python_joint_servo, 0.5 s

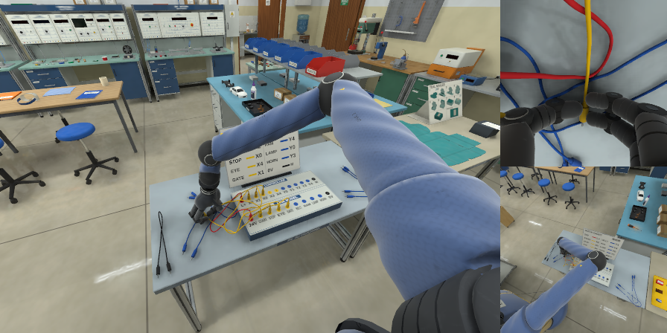R joints 95 31 -119 106 -53 -8 53, 746 -83 5, 13 15 -98, -33 94 10, 4, tips 0 -13 157, 15 12 159, -15 15 160. Torso joints 722. Base. Head -23 38. Camera 136 -39 750, 72 -31 -62, -39 -92 0
arm.servo_j([1.657, 0.534, -2.077, 1.842, -0.926, -0.133, 0.930])
arm.gripper.move(0.004)
arm.move_thumb(0.000, -0.013, 0.157)
arm.move_index(0.015, 0.012, 0.159)
arm.move_middle(-0.015, 0.015, 0.160)
torso.move(0.722)
base.move(0.000, 0.000, 0.000)
head.move(-0.401, 0.665)

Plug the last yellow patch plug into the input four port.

arm.servo_j([1.661, 0.534, -2.074, 1.844, -0.932, -0.127, 0.931])
arm.gripper.move(0.000)
arm.move_thumb(0.000, 0.000, 0.150)
arm.move_index(0.015, 0.003, 0.154)
arm.move_middle(-0.015, 0.001, 0.154)
head.move(-0.404, 0.665)
